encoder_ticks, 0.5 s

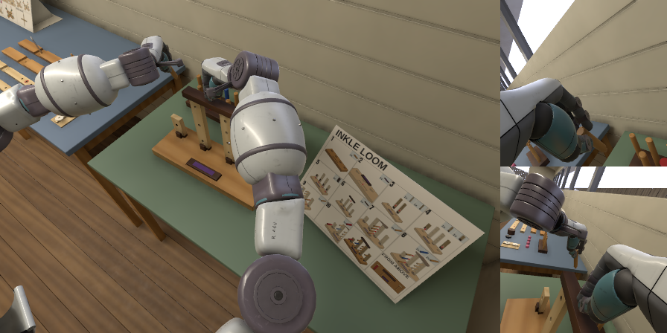R joints 133 -7 -77 50 116 -55 -21, 801 414 1085, -11 34 -93, 24 92 30, 0, tips 19 55 151, 25 66 156, 9 56 79. L joints 141 75 -95 99 31 -87 89, 797 678 1057, 34 34 -88, -34 -82 -45, 6, tips 23 -46 153, 34 -73 154, 9 -72 154. Torso joints 282. Base. Camera 479 -179 1637, 36 46 -81, 77 -64 -3
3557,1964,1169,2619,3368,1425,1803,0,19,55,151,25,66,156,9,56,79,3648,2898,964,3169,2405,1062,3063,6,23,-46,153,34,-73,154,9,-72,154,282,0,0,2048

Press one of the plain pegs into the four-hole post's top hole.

3544,1957,1162,2611,3363,1430,1793,0,24,78,141,30,36,142,9,56,79,3654,2959,959,3415,2190,969,3158,0,23,-62,148,33,-66,151,8,-63,150,283,0,0,2048
